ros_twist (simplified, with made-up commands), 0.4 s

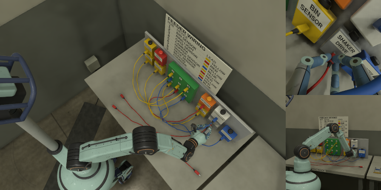R 563 -420 70, 94 -13 -33, -5 -97 23, 5, tips 0 -14 146, 5 2 142, -7 10 145. Base. Camera 96 -373 1343, 28 28 -92, 63 -78 -5

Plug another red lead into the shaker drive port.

twist: {linear: {x: 0.026, y: -0.005, z: -0.002}, angular: {x: 0.00, y: 0.00, z: 0.00}}
gripper: {position: 0.000}
thumb: {thumb_x: 0.000, thumb_y: 0.012, thumb_z: -0.010}
index: {index_x: -0.013, index_y: -0.007, index_z: -0.010}
middle: {middle_x: 0.011, middle_y: -0.010, middle_z: -0.012}
cmd_vel: {linear: {x: 0.000, y: 0.000}, angular: {z: 0.000}}
